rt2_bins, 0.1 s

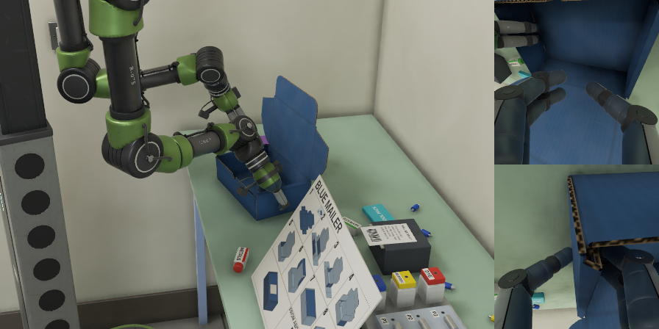R 488 -143 30, 39 10 -91, -9 99 6, 5, tips 0 -10 140, 12 13 145, -12 11 146. L 480 34 155, 36 -40 -85, 19 92 -35, 21, tips 0 19 145, 12 -20 146, -12 -19 146. Base. Camera -297 -1551 1043, 39 79 -48, 90 -44 0

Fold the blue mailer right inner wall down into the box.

0 128 128 128 128 128 128 255 128 128 128 128 128 128 128 128 128 135 110 125 116 131 117 223 128 126 128 128 130 128 128 130 128 128 128 128
